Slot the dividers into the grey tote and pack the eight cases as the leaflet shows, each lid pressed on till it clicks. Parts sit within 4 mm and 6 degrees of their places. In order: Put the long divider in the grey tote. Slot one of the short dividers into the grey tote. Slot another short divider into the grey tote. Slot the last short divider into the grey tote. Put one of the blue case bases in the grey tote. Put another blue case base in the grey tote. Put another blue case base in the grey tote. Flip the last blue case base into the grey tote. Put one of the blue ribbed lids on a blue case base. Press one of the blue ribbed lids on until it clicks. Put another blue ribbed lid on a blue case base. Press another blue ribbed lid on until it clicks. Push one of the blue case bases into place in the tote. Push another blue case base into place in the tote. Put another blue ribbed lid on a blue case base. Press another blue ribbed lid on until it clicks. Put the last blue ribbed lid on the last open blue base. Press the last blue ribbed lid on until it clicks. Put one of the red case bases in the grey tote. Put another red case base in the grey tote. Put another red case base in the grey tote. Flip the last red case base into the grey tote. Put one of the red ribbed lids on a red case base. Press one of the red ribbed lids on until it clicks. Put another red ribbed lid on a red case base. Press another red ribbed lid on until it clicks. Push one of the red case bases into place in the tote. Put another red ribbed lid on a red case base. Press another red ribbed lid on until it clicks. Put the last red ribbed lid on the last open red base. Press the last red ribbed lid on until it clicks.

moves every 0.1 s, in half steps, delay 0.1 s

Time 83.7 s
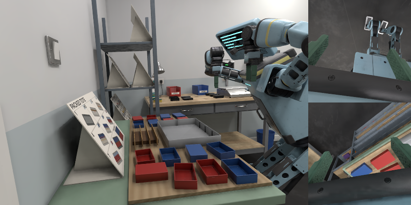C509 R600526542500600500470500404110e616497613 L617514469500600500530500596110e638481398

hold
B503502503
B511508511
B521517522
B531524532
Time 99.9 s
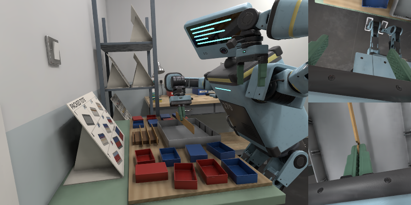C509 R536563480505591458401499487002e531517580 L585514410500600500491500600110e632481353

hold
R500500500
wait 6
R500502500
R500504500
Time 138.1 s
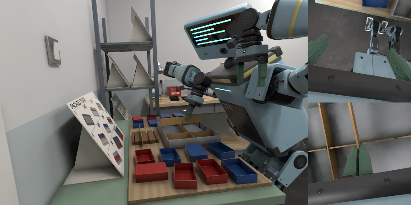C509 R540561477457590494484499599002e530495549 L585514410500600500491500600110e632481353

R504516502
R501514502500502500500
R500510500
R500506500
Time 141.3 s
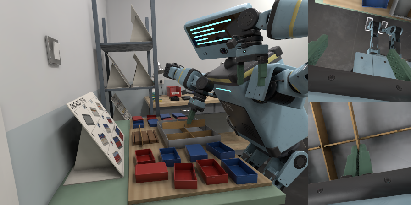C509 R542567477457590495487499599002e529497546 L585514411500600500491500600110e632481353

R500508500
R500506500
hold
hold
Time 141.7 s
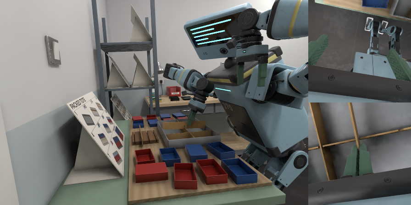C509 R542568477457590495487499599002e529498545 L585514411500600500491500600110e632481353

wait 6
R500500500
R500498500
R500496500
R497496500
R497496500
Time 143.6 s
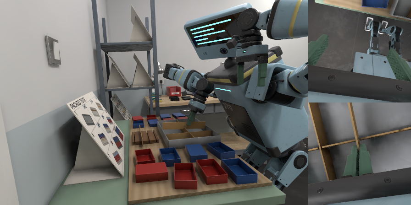C509 R541568477457590496488499599002e529499545 L585514411500600500491500600110e632481353

hold
R500504500
hold
hold
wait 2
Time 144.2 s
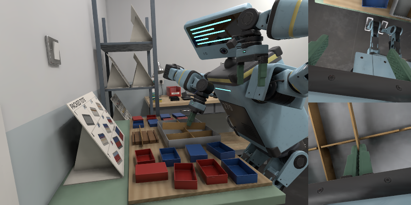C509 R542569477457590496488499599002e529499545 L585514411500600500491500600110e632481353

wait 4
R500500500499500496500
R500498500
R502498499501500494500
R502500499501498492500
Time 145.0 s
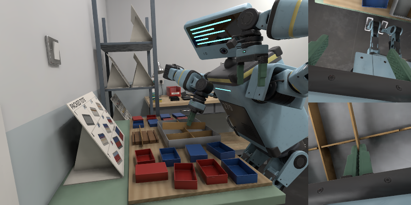C509 R541569477459591496488500599002e528499546 L585514411500600500491500600110e632481353

R503502500501498492500
R500502500500500493500
R500502500501500494500
R498502501
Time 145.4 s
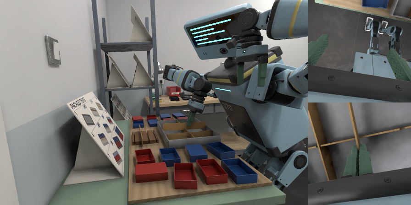C509 R542569477464593496487500599002e528501547 L585514411500600500491500600110e632481353

R498502501500500497500
R500502500
hold
hold
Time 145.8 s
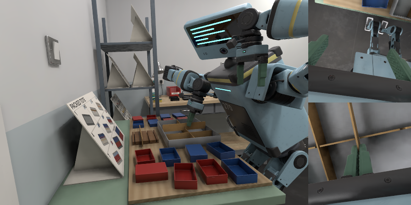C509 R542570477466594496487500599002e528501548 L585514411500600500491500600110e632481353

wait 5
R500502500
R500506500
R500510500
R500510500
R500512500
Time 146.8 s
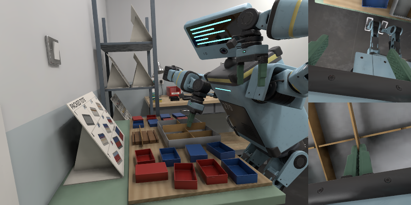C509 R542571477466594496487499599002e528502547 L585514410500600500491500600110e632481353

R500514500
R500514500
R498514501
R498512501
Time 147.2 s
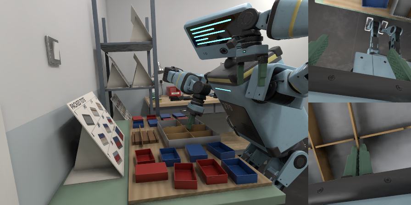C509 R542574477466594496487499599002e527504547 L585514410500600500491500600110e632481353

R500510500e501500494
R500508500
R500506500
hold
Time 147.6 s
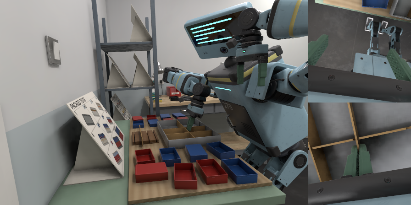C509 R542575477466594496487499599002e527504547 L585514410500600500491500600110e632481353

hold
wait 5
R500504500500500500514
R500502500500500500513
R500500500
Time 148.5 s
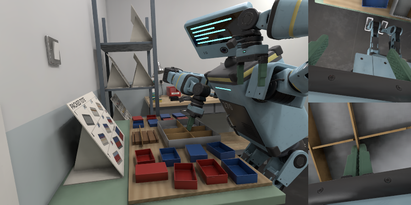C509 R542575477466594496487500599003e527504547 L585514411500600500491500600110e632481353

R500496500
hold
hold
hold
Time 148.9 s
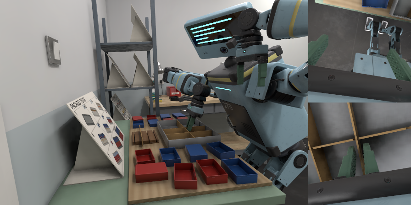C509 R542575477466594496487500599015e527504547 L585514410500600500491500600110e632481353

R500490500
R501480502500500500505
R501466502
R497456500
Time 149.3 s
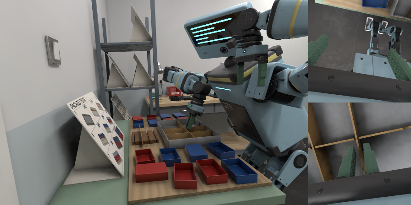C509 R542572478466594496487500599020e527503547 L585514410500600500491500600110e632481353

R486456498500492500500
R476464498498482501500
R463478497498474501500
R455492496498468501500
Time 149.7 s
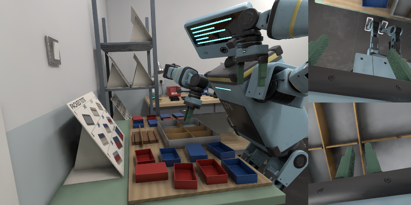C509 R538563477466594492478500598020e528499551 L585514410500600500491500600110e632481353

R449500495498466501503
R452502495498466501500e501510536
R452502495498466501495
R455500496498466501500
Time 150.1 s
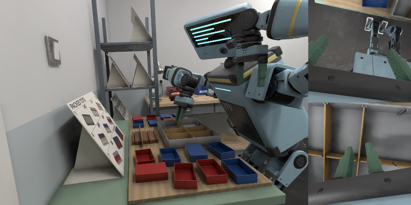C509 R528564476468593483454501589023e528501560 L585514411500600500491500600110e632481353

R455500496497466502500
R455502496497466502500
R452500495498466501500
R452498495498466501500
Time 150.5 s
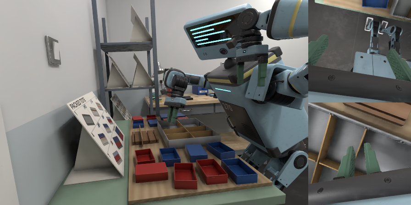C509 R518563475473593474433502574018e528505566 L585514411500600500491500600110e632482353

R453500497498466501500e501512514
R453502500498466501500
R453500500497466502500
R456500497497466502500
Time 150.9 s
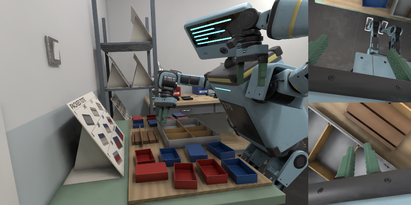C509 R507563475480592467416502554018e529508569 L585514410500600500491500600110e632481353

R453498497500466503500
R454502499500466503500
R454502499498466501500
R454500499498466501500
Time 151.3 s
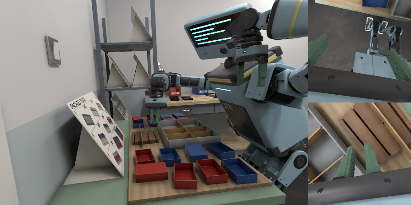C509 R497563475488592461405501531018e528513569 L585514410500600500491500600110e632481353

R454500499498466501500
R456500500498466501500
R456500497498466501500
R456502497497468502503
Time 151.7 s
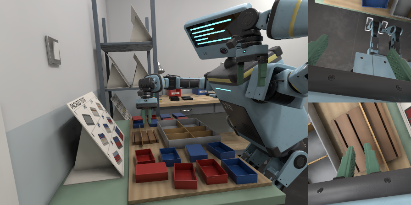C509 R487563475499591459400501506018e527517565 L585514410500600500491500600110e632481353

R463514497498472501500
R474524499500480503500
R487532499500490503495
R496534501498496501494
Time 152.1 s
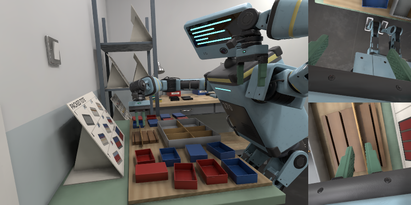C509 R480567474505591458401500487021e525521557 L585514410500600500491500600110e632481353

R498534501
R498528501
R500520500
R501514502
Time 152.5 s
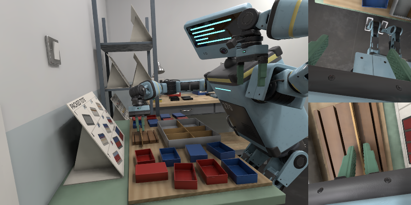C509 R480574474506590458401500486015e525525557 L585514410500600500491500600110e632481353

hold
hold
hold
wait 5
R499500498502500499496
